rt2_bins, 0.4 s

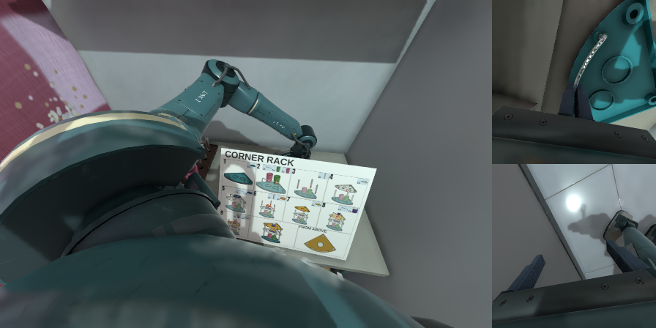R 32 -377 443, 1 -3 -100, -53 85 -3, 110. L 487 280 857, 0 0 -100, 71 71 0, 4. Base. Head 52 46. Camera 79 63 1384, 43 55 -72, 78 -62 0

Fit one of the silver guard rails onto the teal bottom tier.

0 128 128 128 128 128 128 0 127 128 126 128 128 128 255 128 128 128 128 128
